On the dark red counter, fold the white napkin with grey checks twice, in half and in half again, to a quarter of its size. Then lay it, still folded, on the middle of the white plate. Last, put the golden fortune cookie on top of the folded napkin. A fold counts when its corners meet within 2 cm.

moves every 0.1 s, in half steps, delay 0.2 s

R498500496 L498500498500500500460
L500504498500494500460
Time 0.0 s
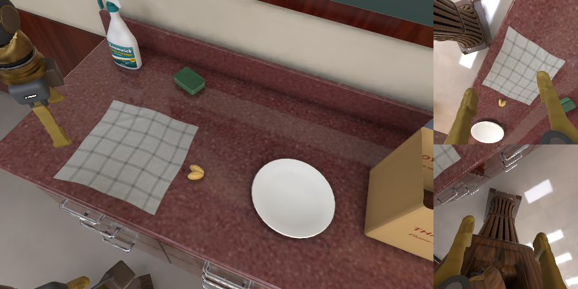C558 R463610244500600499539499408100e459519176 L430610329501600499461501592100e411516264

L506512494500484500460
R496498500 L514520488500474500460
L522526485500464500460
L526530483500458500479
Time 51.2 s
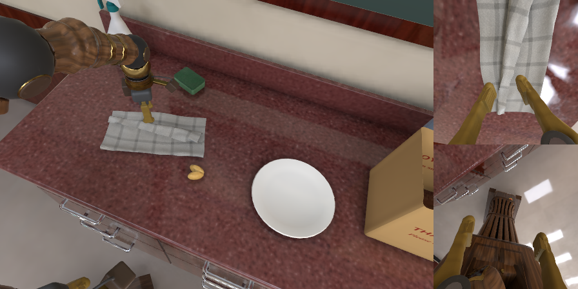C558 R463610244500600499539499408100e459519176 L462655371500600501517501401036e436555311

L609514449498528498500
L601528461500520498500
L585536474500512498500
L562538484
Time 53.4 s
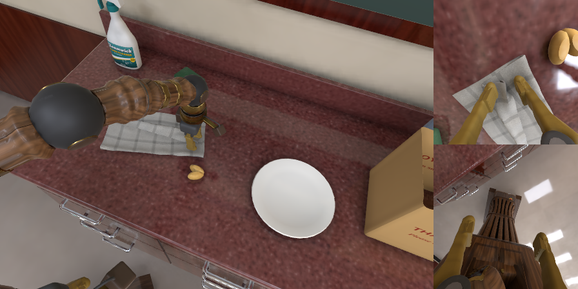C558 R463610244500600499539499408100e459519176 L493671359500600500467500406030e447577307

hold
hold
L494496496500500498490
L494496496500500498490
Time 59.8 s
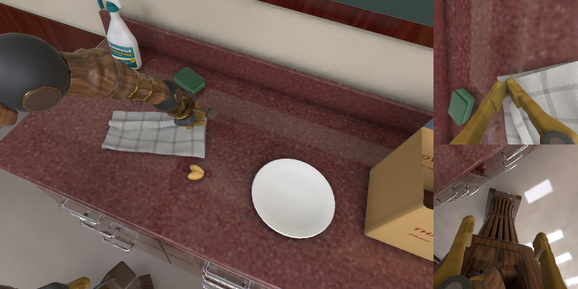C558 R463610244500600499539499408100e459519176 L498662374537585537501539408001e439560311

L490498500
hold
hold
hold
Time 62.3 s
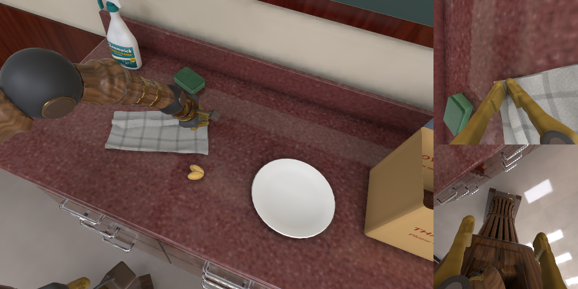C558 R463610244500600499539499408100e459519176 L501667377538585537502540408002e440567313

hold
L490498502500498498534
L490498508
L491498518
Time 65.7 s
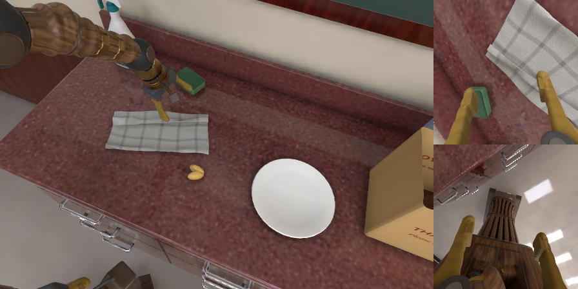C558 R463610244500600499539499408100e459519176 L478654381531594515439532427100e424552322

L441504472500542518500
L439504472500542518500
L439504472498542518500
L439506472498542518500
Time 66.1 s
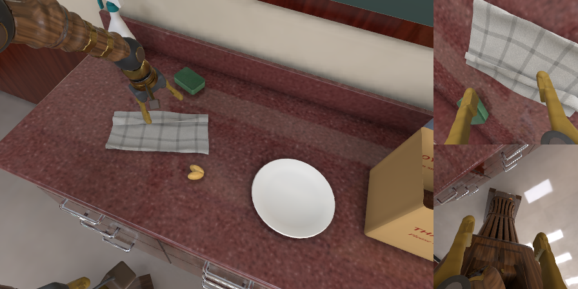C558 R463610244500600499539499408100e459519176 L468655376524597507420524445100e420549323

L441504472498542518500
L439506470498542518500
L437504470500542518500
L437506472500542518500
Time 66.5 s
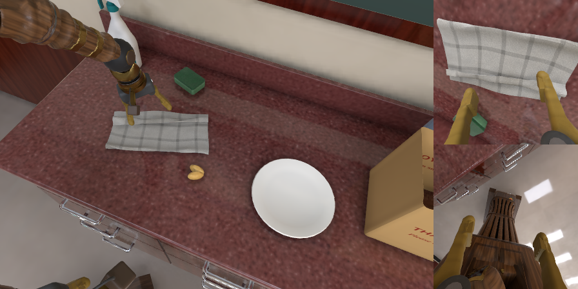C558 R463610244500600499539499408100e459519176 L458657371515599502407514467100e418547323

L439512474500540518500
L447520475500534516500
L462540483500524512500
L476558491500514506500
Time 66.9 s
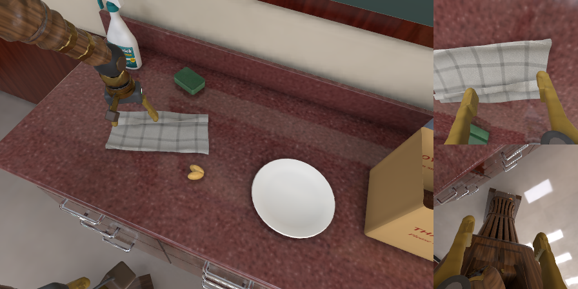C558 R463610244500600499539499408100e459519176 L448659367504600500400504492100e417545322

L488566500
L492560510
L495538522500500500500
L497516532
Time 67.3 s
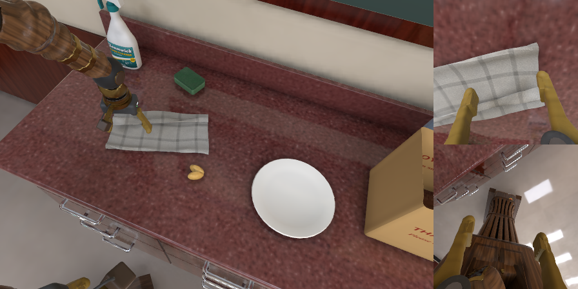C558 R463610244500600499539499408100e459519176 L445667365501600499400501500100e419550325

L497502540
L495498544
L495498544
L495496546
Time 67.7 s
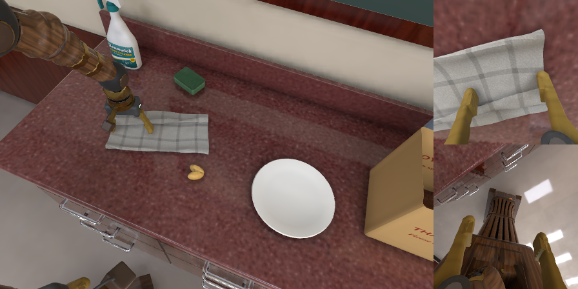C558 R463610244500600499539499408100e459519176 L445672371500600499400500500100e418557329

L495496544
L495496544
L495498544
L495498540
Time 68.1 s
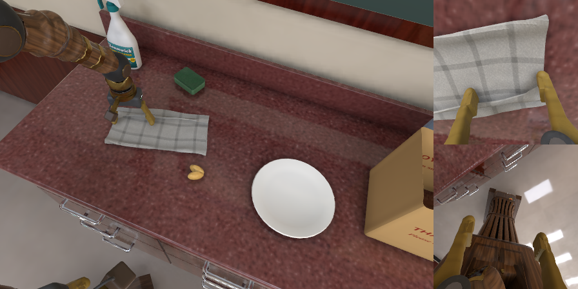C558 R463610244500600499539499408100e459519176 L445672378500600499400500500100e418560331

L495496528
L496496512
hold
hold
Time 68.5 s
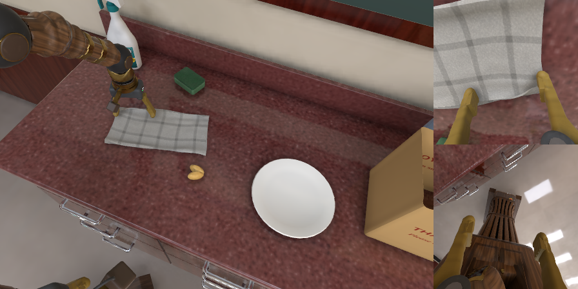C558 R463610244500600499539499408100e459519176 L445672385500600499400500500100e416565334

hold
hold
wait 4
L494496508
L495496522
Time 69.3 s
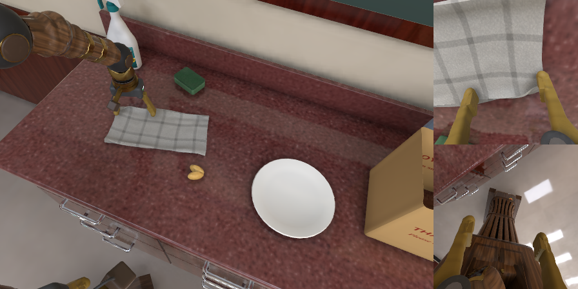C558 R463610244500600499539499408100e459519176 L445672386500600499400500500100e416565334

L493496534
L495494538
L499480530
L505464522
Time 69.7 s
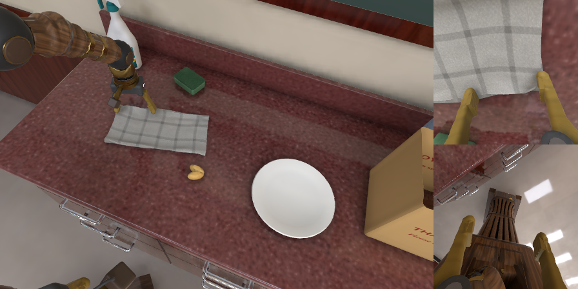C558 R463610244500600499539499408100e459519176 L445672389500600499400500500100e416567335

L512440512
L518426506
L518424500
L516434496
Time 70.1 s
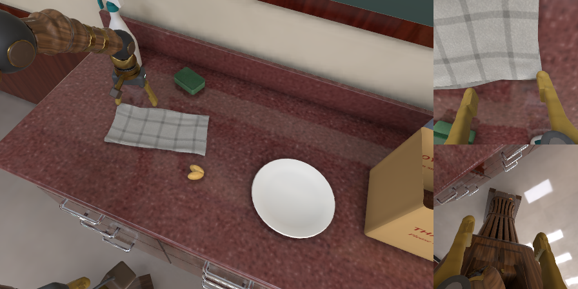C558 R463610244500600499539499408100e459519176 L446666394501600499400501500100e415567335

L508458496
hold
L496492496
hold
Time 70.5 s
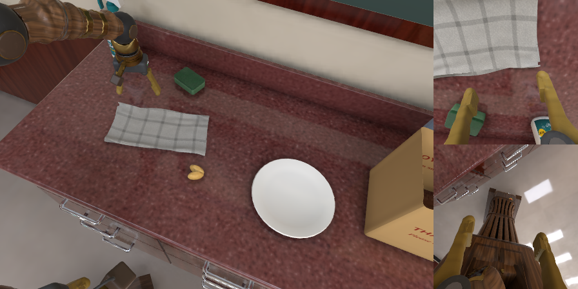C558 R463610244500600499539499408100e459519176 L450656394501600499400501500100e416563334

L494496496
L498498494502500500460
L520500487508502500460
L545504475516504500460
L575506462524506499460
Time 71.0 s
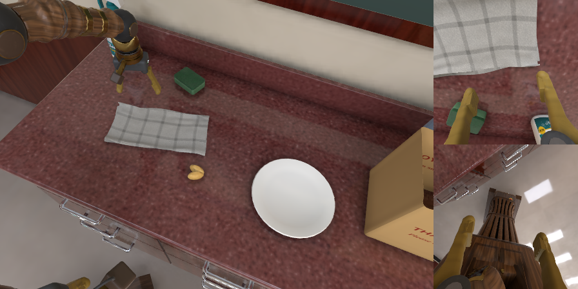C558 R463610244500600499539499408100e459519176 L450655394500600499400500500099e416563334

L595510453530508499467
L609512449536508497500
L615512447538508497500
L615512445538508497500
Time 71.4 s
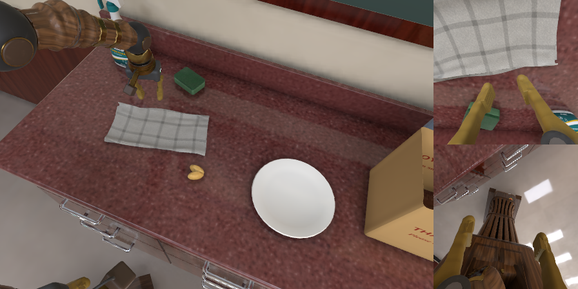C558 R463610244500600499539499408100e459519176 L461657390501599511400500503036e424560327

L615510445538510497500
L603516449534510497500
L589522458530508497500
L559538474520504497500
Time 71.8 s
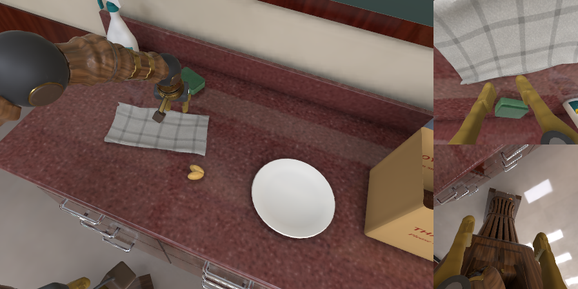C558 R463610244500600499539499408100e459519176 L481659381503594533400500508036e439562311

L532548491
L508544512
L501528530
L497512540
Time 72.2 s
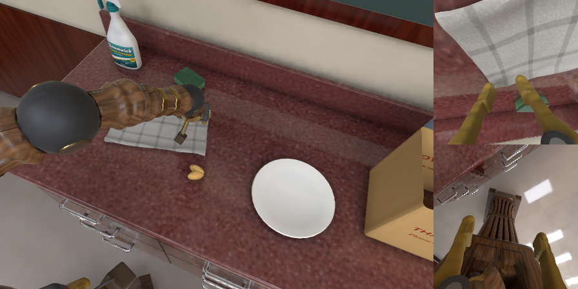C558 R463610244500600499539499408100e459519176 L495667376505589545401499512036e449574302

L497504544
L495502538
L491502530500500500500
L489498522
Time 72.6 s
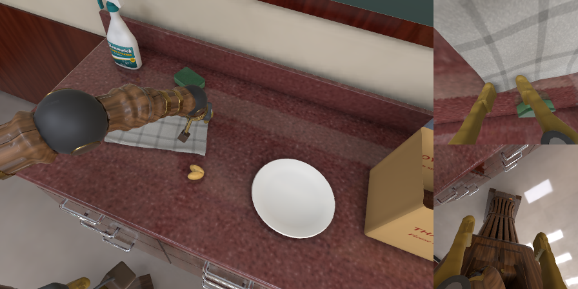C558 R463610244500600499539499408100e459519176 L496670384505589545401499511036e447581308

L488490514500500502500
L488470506498500500500
L488454492496500502500
L489458460484500502500
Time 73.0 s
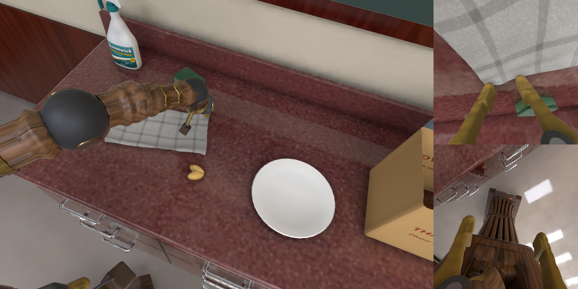C558 R463610244500600499539499408100e459519176 L496670388505589545401499512036e445584311

L490476428472500505500
L487496406462498505500
L485508400460498507500
L483512408464498507500
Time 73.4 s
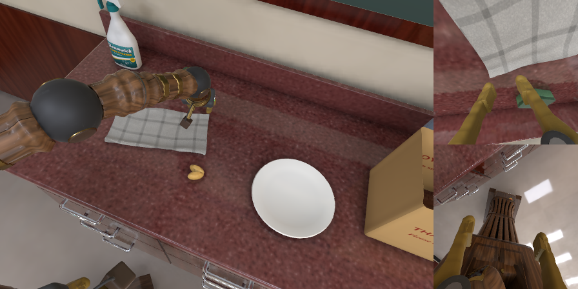C558 R463610244500600499539499408100e459519176 L497662385505592539401500513036e445577311

L484512422470500505500
L485510448478500505500
hold
hold
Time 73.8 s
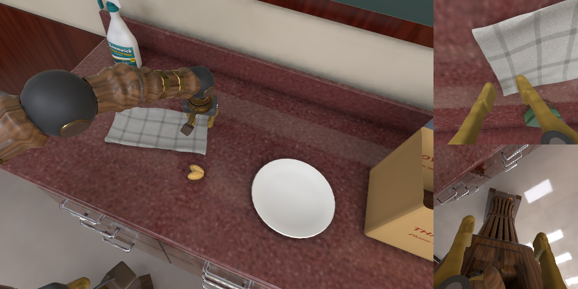C558 R463610244500600499539499408100e459519176 L498663369502598519401500512036e444573310

L484504490
hold
hold
hold
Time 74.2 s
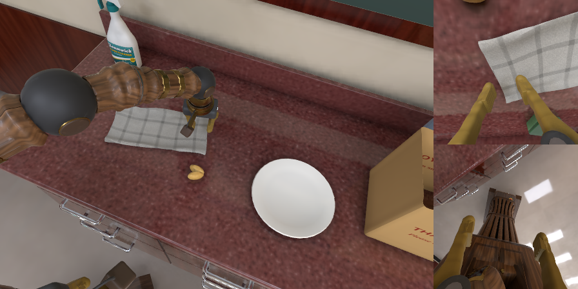C558 R463610244500600499539499408100e459519176 L498664368501599515401499513036e444574311

hold
L486502492
hold
L486502492
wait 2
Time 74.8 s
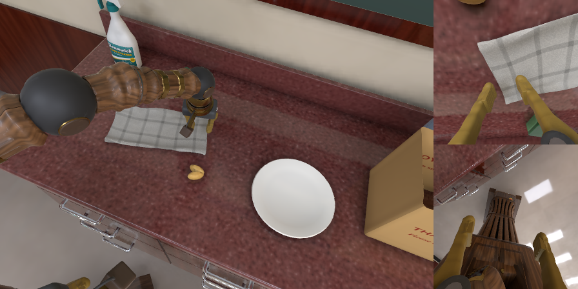C558 R463610244500600499539499408100e459519176 L497664368501599515401499512036e444574311

hold
L488520494502496500496
L488538496504494498500
L486546496504494498500
L488538498504496498500
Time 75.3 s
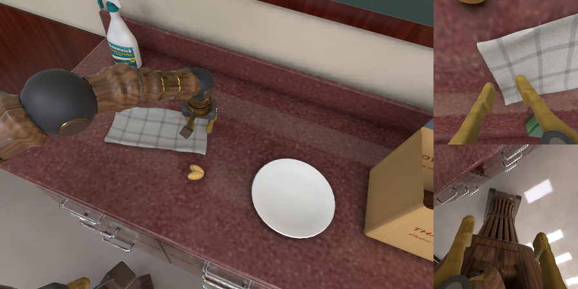C558 R463610244500600499539499408100e459519176 L497667368501599516401499511032e444575311

L490522496
hold
hold
hold
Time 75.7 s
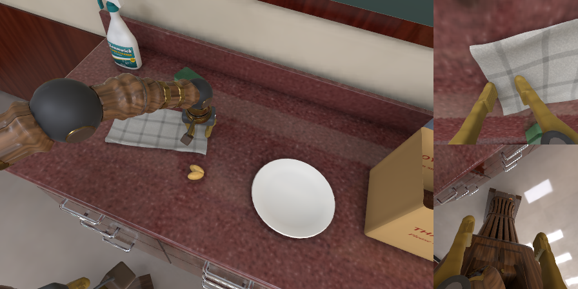C558 R463610244500600499539499408100e459519176 L497671368502598518400500509032e445578311

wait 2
L486506492
L486508492
L486510492
hold
L486512492
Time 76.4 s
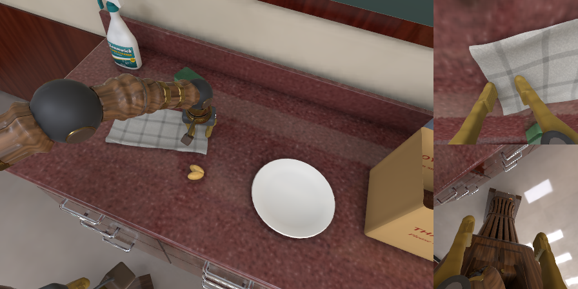C558 R463610244500600499539499408100e459519176 L497671368502598518400501509032e445578311

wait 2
L484512492498498502490
L484512492498498502490
L484510492498498502490
L484510492498500502490
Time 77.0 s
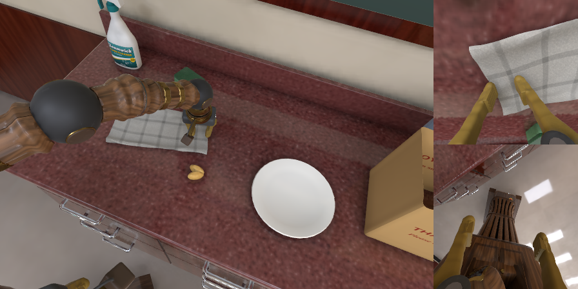C558 R463610244500600499539499408100e459519176 L497671368502598518400501509022e445579311

L484510492498500502492
L484510492500500502494
hold
hold
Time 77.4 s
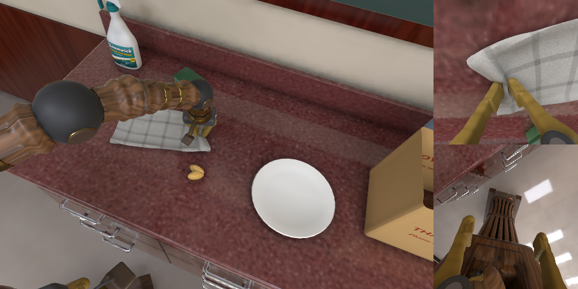C558 R463610244500600499539499408100e459519176 L497672368502598518400500509004e445579311

L484510492
hold
hold
hold
L484512492
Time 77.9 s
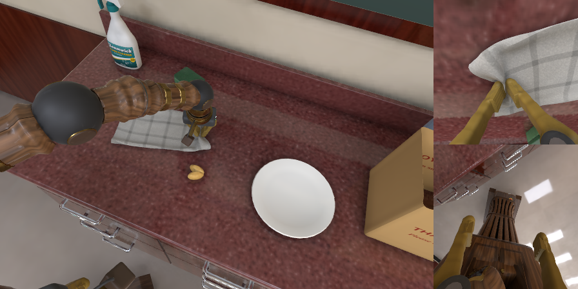C558 R463610244500600499539499408100e459519176 L497672369502598519400500509003e445579311

hold
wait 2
L482512491498500502495
hold
hold
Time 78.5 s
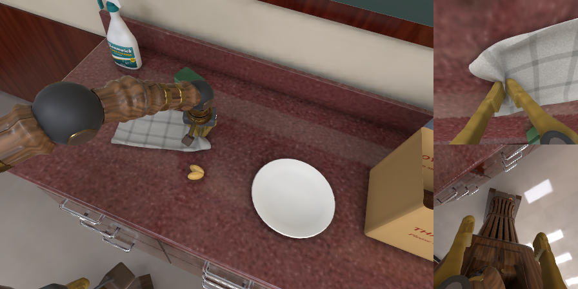C558 R463610244500600499539499408100e459519176 L498672369502598519400500509002e445579311

hold
hold
hold
hold
hold
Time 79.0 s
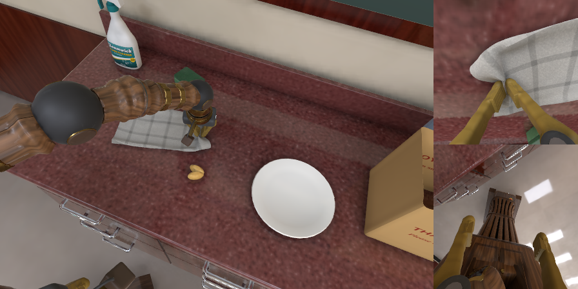C558 R463610244500600499539499408100e459519176 L497672369502598519400500509002e445579311

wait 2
L486498494500500500500
L478488495
L466474497
L454456497
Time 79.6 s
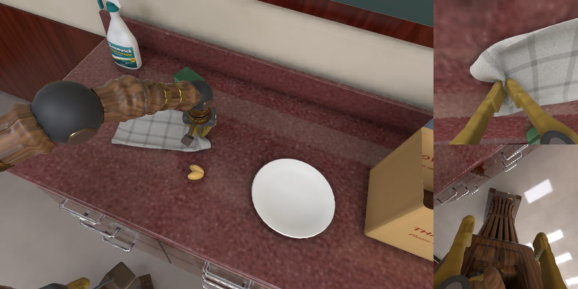C558 R463610244500600499539499408100e459519176 L497672369502598519400501509002e445578311

L448440499498498500500
L448432501
L452434503
L464454501
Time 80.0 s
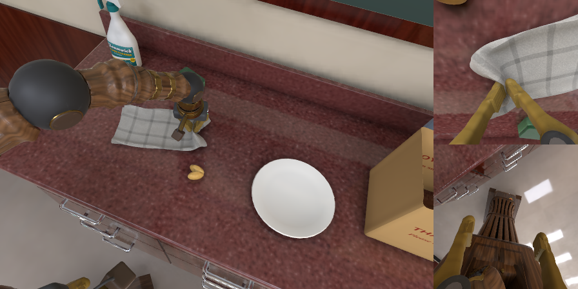C558 R463610244500600499539499408100e459519176 L491665369503598519400501509002e443569310

hold
hold
hold
hold
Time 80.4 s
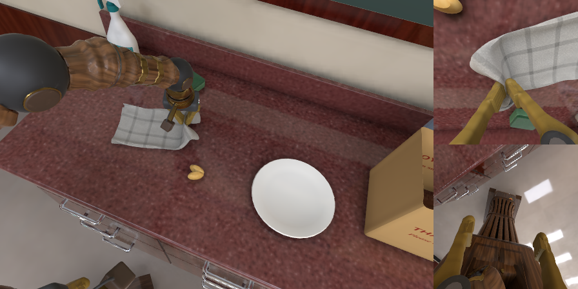C558 R463610244500600499539499408100e459519176 L486658369502598518400501509002e439560310

hold
hold
L498496498
hold
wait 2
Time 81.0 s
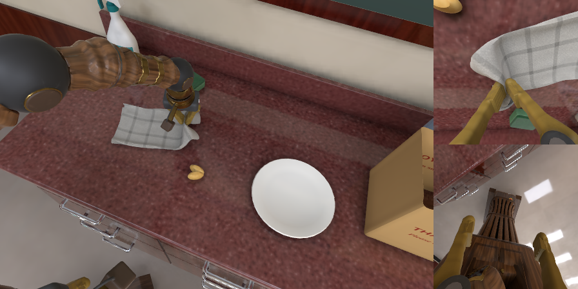C558 R463610244500600499539499408100e459519176 L486658369502598518400501509002e440560310

hold
hold
hold
hold
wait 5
